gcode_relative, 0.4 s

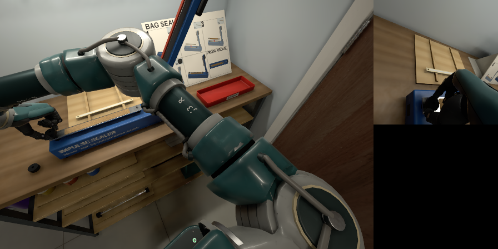R 594 107 101, 0 0 -100, 75 -66 0, 10, tips 18 29 124, 15 65 125, 6 44 72, -10 40 63, -21 39 57. Base. Camera 115 -48 471, 51 -40 -76, -62 -79 0

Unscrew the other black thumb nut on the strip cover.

G91 G1 X0.5 Y-1.0 Z0.9 A-0.2 B0.2 C47.3 S0.0
M100 (thumb) -2.4 1.4 -0.9
M100 (index) 0.4 -2.5 -0.7
M100 (middle) 0.2 0.4 -4.6
M100 (ring) 0.1 -0.2 -4.5
M100 (little) -0.1 0.6 -2.6
